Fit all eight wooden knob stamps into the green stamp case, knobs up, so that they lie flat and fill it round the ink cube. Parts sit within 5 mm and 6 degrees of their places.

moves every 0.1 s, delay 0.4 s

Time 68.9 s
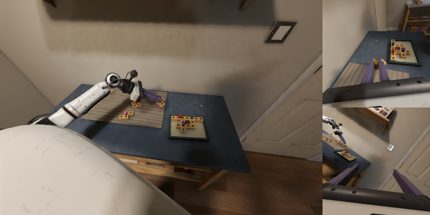C545 R616575231493507600591459509128e556597142 L499610372579559516518502402015e402586302 E533546

L507501489500516500500
L507501490500516501500
L506501490500516501500
L505501491500513500500
L504501493500510500500
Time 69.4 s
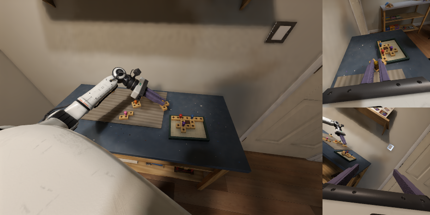C545 R616575231493507600591459509128e556597142 L503610367580559489485502401015e412585310 E533546

L503500495500507500500
L502500497500504500500
L501501499500502500500
L500500500
hold
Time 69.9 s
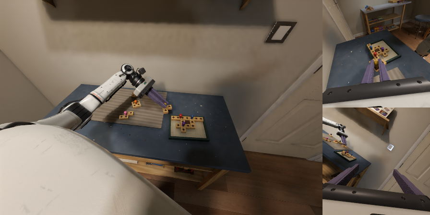C545 R616575231493507600591459509128e556597142 L507611362574559468459502409015e422583318 E533546

hold
L507501491500503500500
L515501481500506500500
L522502472500509500500e513509498
L523506469500510500500
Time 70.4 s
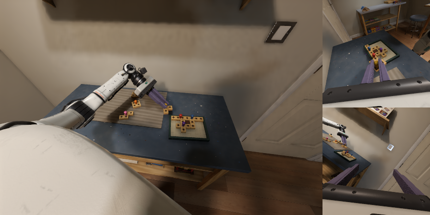C545 R616575231493507600591459509128e556597142 L507611361573559465455502411015e424583319 E533546

L516514477500507500500
L508520489500504500500
L502518496
L501512499
L500506501
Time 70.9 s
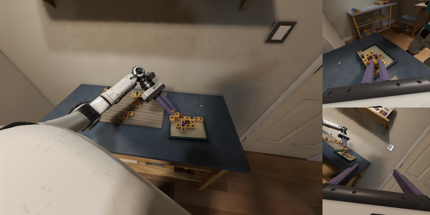C545 R616575231493507600591459509128e556597142 L517613349567559455443502418015e429586318 E533546

hold
hold
hold
L500502500
L500503500
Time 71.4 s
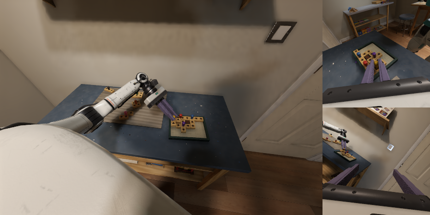C545 R616575231493507600591459509128e556597142 L518620347566559454442502419015e431588317 E533546

L500503500
L501502500
L501504500
L501505500
L500506500
L499506500
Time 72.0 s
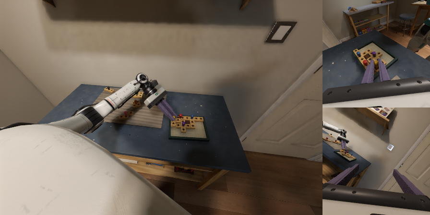C545 R616575231493507600591459509128e556597142 L518621347566559454442502419015e431588317 E533546

hold
hold
L500501500500500500523
hold
hold
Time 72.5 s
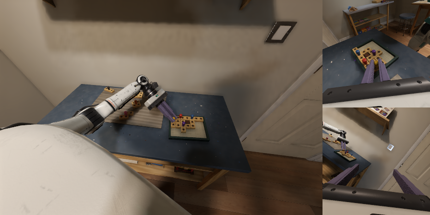C545 R616575231493507600591459509128e556597142 L518624347566559454442502419015e432589316 E533546

hold
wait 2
L500498500
L500489500
L498480501500499500500
L486477508500494500500
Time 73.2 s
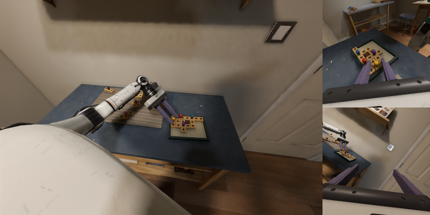C545 R616575231493507600591459509128e556597142 L518624347566559454442502419038e432589316 E533546

L473479515500490500500
L463486520500487500500
L458494523500484501500e463496485
L455499523500484501500
L455502523500484500500
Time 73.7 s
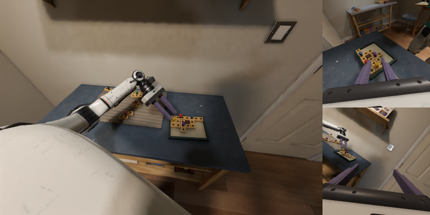C545 R616575231493507600591459509128e555597142 L515617349568559457445502416038e427587316 E533546

L456502524500483500500
L456503524500483501500
L455503524500484501500
L455503525500484501500
L455503524500484501500e483495484
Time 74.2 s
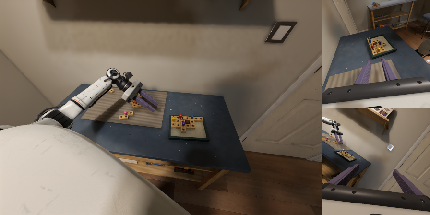C545 R616575231493507600591459509128e556597142 L492613360577560479472502404038e407584308 E533546

L457503522500484501500
L464503519500487501500
L471502515500490501500
L479502511500492501500
L487501506500495501500
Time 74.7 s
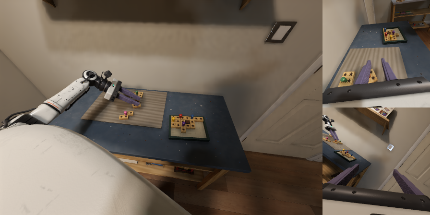C545 R616575231493507600591459509128e556597142 L464615375579561506507502400038e394579299 E533546

L494500503
L498500501500499500500
hold
hold
L508506502
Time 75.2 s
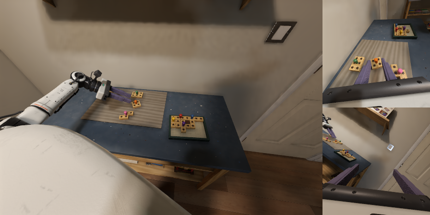C545 R616575231493507600591459509128e556597142 L452616381576562518522502402038e389577294 E533546

L515513504
L517516504
L517515504
L513511503
L508507502
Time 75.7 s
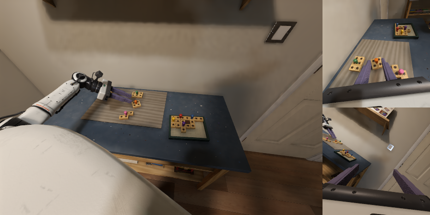C545 R616575231493507600591459509128e556597142 L453618382576562519522502403038e390578294 E533546

L503504501
hold
hold
L500499500500500500462
hold
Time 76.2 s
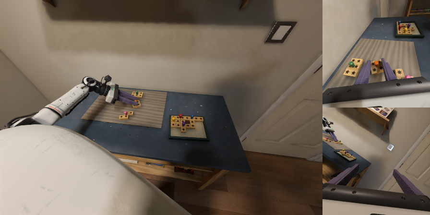C545 R616575231493507600591459509128e556597142 L460624383576562519522502403038e394581297 E533546

hold
L500500500
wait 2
L500499500
L500493500
L500484500
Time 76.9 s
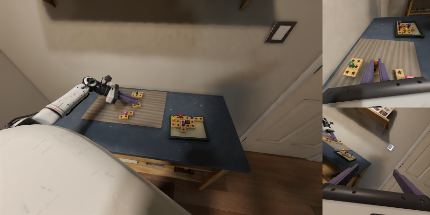C545 R616575231493507600591459509128e556597142 L460624383576562519522502403016e394581297 E533546

L500477500
L500474500
L500479500
L500487499
L500493500
L500498500
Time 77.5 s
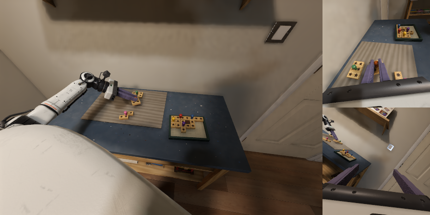C545 R616575231493507600591459509128e556597142 L460618383576562519523502403016e393579297 E533546

hold
hold
L507499493500502500500
L516498484500504500500
L524497476500506500500
L531496469500507500500e500506494
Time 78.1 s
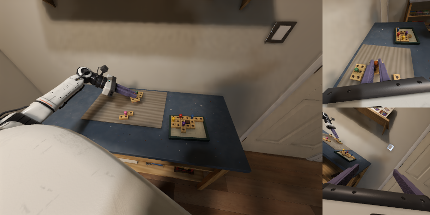C545 R616575231493507600591459509128e556597142 L460611383576562519522502403016e391576298 E533546

L534496466500508499500
L534497465500509499500
L534499465499509500500
L535500465500509500500
L534501466500509499500
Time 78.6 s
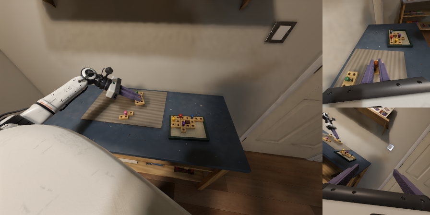C545 R616575231493507600591459509128e556597142 L471610373577562513515502401016e390577296 E533546

L531503468500508499500
L527503473500506499500
L521502479500505500500
L514501485500504500500
L508501491
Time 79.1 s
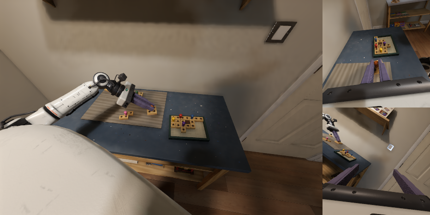C545 R616575231493507600591459509128e556597142 L490610354578562500498502400016e392580295 E533546

L504501496
L501500499500501500500
hold
hold
L507500495500501500500
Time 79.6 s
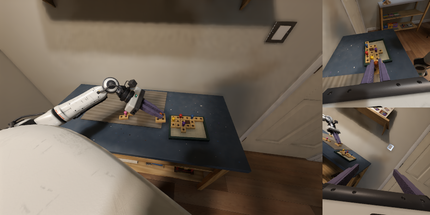C545 R616575231493507600591459509128e556597142 L501611344578562493490503401016e394582297 E533546

L516501489500502500500
L524502484500503500500
L529502480500504499500
L530505479500504499500e519516504
L527509481500504500500
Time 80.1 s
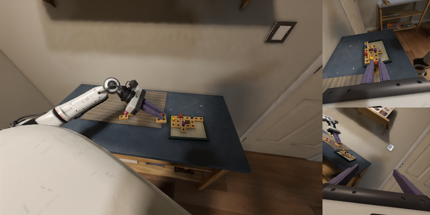C545 R616575231493507600591459509128e556597142 L502611343578562492488502401016e395582297 E533546

L519514487
L510516493500501500500
L504514497
L501510499
hold
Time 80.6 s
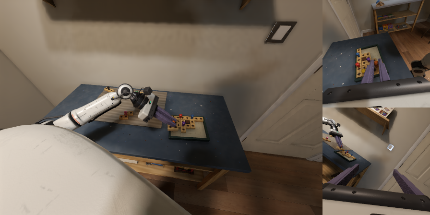C545 R616575231493507600591459509128e556597142 L517614332577562486481502402016e404589300 E533546

hold
L500500500
hold
hold
L501500502
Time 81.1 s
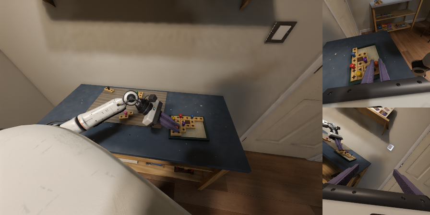C545 R616575231493507600591459509128e556597142 L520620330577562486480502402016e406592299 E533546

L502501503
L501503502
L500504500
L500503499
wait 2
L500501499
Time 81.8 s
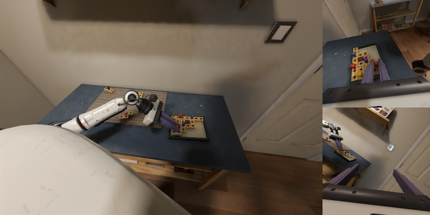C545 R616575231493507600591459509128e556597142 L521621331577562486480502402016e407592299 E533546

L500499499
L499501499
L500502500
L500502500
hold
hold
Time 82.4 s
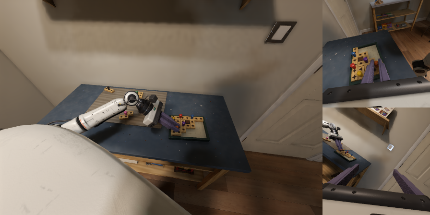C545 R616575231493507600591459509128e556597142 L521621331577562486480503402016e407592299 E533546

hold
L501500501
L502501502
L501503502
L500505501
L499504501
L497503502
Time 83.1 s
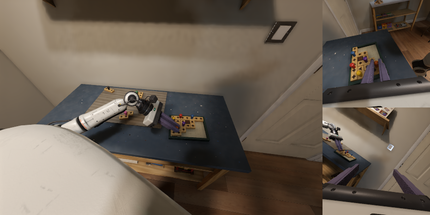C545 R616575231493507600591459509128e556597142 L521621331577562486480502402016e407592299 E533546

L498503502
L499503501
L500502501
hold
hold
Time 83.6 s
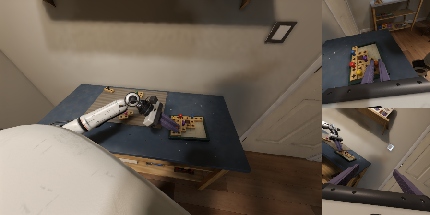C545 R616575231493507600591459509128e556597142 L521623332577562485480502402016e407593299 E533546

L500502501500499500530
hold
hold
hold
hold
hold
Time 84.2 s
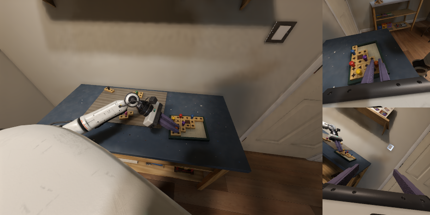C545 R616575231493507600591459509128e556597142 L520624332578561486480502402017e407593299 E533546

L500494500
L500484500
L493478502
L479477507500498500500
L466482511500496500500
L458491514500495500500e470482485
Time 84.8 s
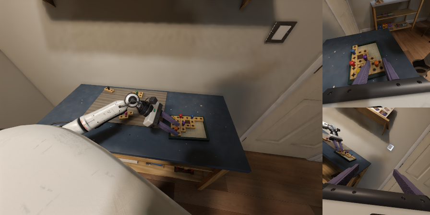C545 R616575231493507600591459509128e556597142 L520624332577562486480502402046e407593299 E533546

L454498515500494500500e472484480
L453501516500494501500e474485479
L453502516500495501500
L452503516499495500500
L452503516499494500500
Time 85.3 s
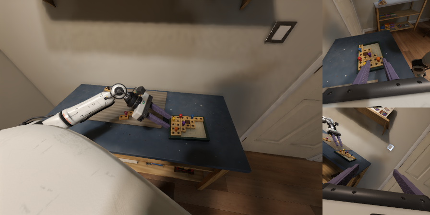C545 R616575231493507600591459509128e556597142 L509614336578562490485503401046e396584296 E533546

L452503517500494501500
L452503517500494501500
L452503517500494500500
L452504516500494500500
L453504516499494501500
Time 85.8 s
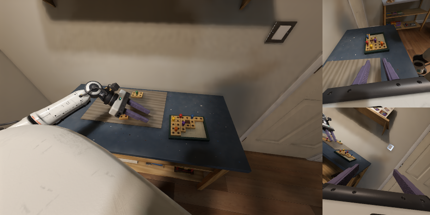C545 R616575231493507600591459509128e556597142 L482614344578562498496502400046e385578284 E533546

L459503514499495501500
L467502511500496501500
L476502508500497501500
L483502506500498500500
L489501504
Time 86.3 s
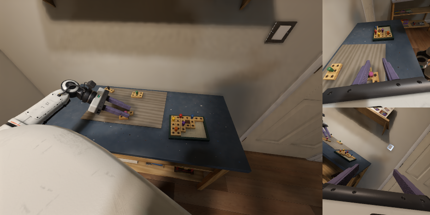C545 R616575231493507600591459509128e556597142 L453615354578563508509502400046e382578276 E533546

hold
hold
hold
hold
L507507501
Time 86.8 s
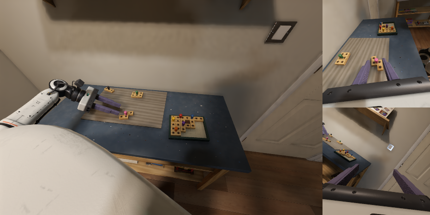C545 R616575231493507600591459509128e556597142 L441616358577563512513502401046e382578275 E533546

L514513502
L517516502
L517516502
L513511502500499500500
L508506501
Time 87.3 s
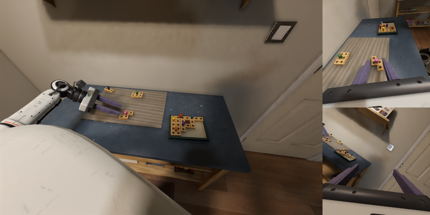C545 R616575231493507600591459509128e556597142 L443618358577563512513502401046e382578276 E533546

L504503500
hold
hold
L500500500500500500460
L500500500500500500460
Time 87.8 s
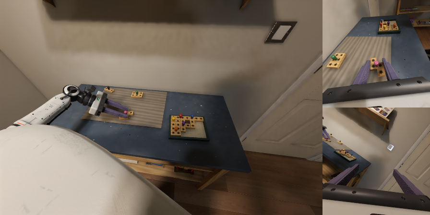C545 R616575231493507600591459509128e556597142 L450624359577563512514502401046e384581277 E533546

L500500500500500500460
hold
L500500500500500500471
hold
L500499500
L500492500
L500484500
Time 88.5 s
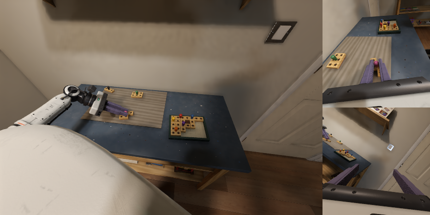C545 R616575231493507600591459509128e556597142 L450624359577563512514502401016e384581278 E533546

L500477500
L500474500
L500479499
L501487500
L501494500
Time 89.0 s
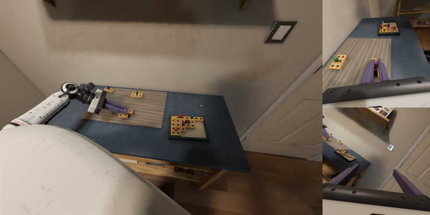C545 R616575231493507600591459509128e556597142 L450619359577563512514502401015e383580278 E533546

hold
L500499500
hold
hold
hold
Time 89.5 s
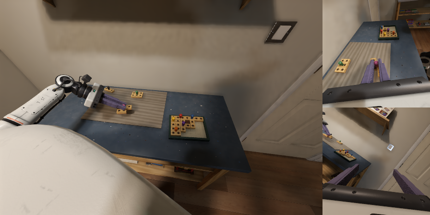C545 R616575231493507600591459509128e556597142 L450611359577563512514502401015e382577278 E533546

L510499496500501500500
L522498491500502500500
L535497485500502500500
L544496481500503500500
L548497480500504500500
L548498481500504499500
L549499481500503499500
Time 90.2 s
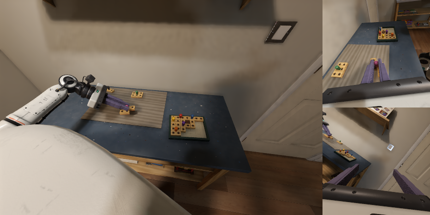C545 R616575231493507600591459509128e556597142 L457610357577563511512502401015e382577278 E533546

L549500480500503499500
L548501481500503499500
L547502482500503500500
L541502484500503500500
L532502486501502499500
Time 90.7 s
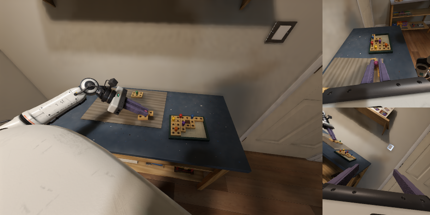C545 R616575231493507600591459509128e556597142 L481609347577563506506502400015e383576284 E533546

L522502490500502499500
L513501495
L506501498
hold
hold
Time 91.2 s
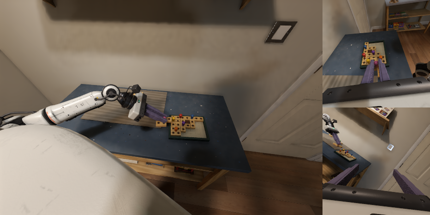C545 R616575231493507600591459509128e556597142 L506610337578563501500502400015e390576295 E533546

hold
L509500499
L519500496
L530501493500501500500
L538501492
L541501491501501500500
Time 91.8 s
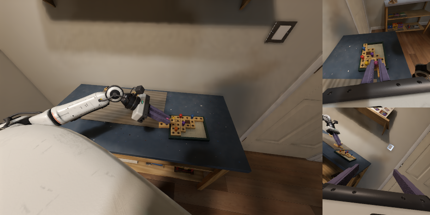C545 R616575231493507600591459509128e556597142 L508611336578563500499502400015e392578297 E533546

L540501491501501500500
L535503492500501500500
L527507494
L514514497
L504518499500500499500
